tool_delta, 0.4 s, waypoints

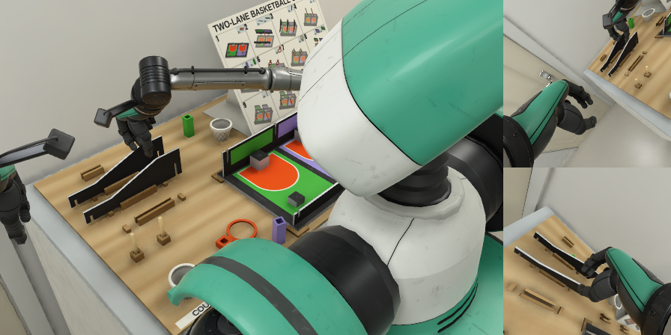R -227 569 790, 10 99 9, -71 0 70, 26, tips 15 26 125, 24 67 126, 6 67 125, -10 40 66, -22 39 60. L -322 464 460, 0 100 0, 41 1 -91, 24, tips 15 -27 124, 24 -67 125, 6 -66 125, -10 -40 66, -22 -40 59. Base. Camera 707, 0 62 78, 100 0 0

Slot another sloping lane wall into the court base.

R518507549500500502499t500500500m499500500r500500500l500500500 L501500500500500500501t500500500i500500500m500500500r500500500l501500500 B500500500
